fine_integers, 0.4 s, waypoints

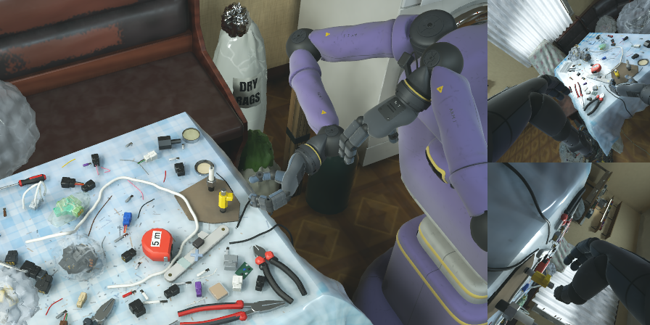R 602 -170 82, 89 -41 -20, 42 91 0, 42, tips 16 12 106, 26 69 107, 7 69 107. L 468 3 328, 0 0 -100, -100 0 0, 83, tips 17 11 104, 26 -92 107, 7 -92 107. Camera 1133 733 1315, -33 -59 -74, -90 44 4
60163,-17035,8194,3812,17450,-3133,4152,1642,1191,10560,2632,6902,10684,718,6902,10684,46824,286,32839,22208,-22210,-52,8260,1677,1078,10424,2632,-9178,10656,718,-9178,10656

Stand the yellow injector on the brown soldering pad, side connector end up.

58175,-15890,11237,3824,17442,-3154,4146,1654,1127,10549,2632,6949,10678,718,6949,10678,46844,287,32828,22208,-22213,-35,8260,1676,1077,10424,2632,-9176,10656,718,-9176,10656
